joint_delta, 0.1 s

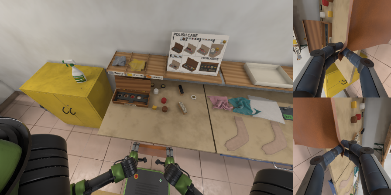R joints -55 -37 117 -15 -70 58, 308 -111 957, 84 0 -54, 54 0 84, 0, tips 0 -5 146, 12 5 148, -12 5 148. L joints -55 -37 116 -15 -70 59, 307 109 955, 84 0 -54, -54 0 -84, 0, tips 0 5 147, 12 -5 148, -12 -5 148. Torso joints 814. Base. Camera 103 11 1811, 59 9 -80, 14 -99 0

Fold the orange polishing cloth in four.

R586535454521527412500t500513494i500490496m500490495 L592534453522532407500t500486494i500512495m500511495 B500500500
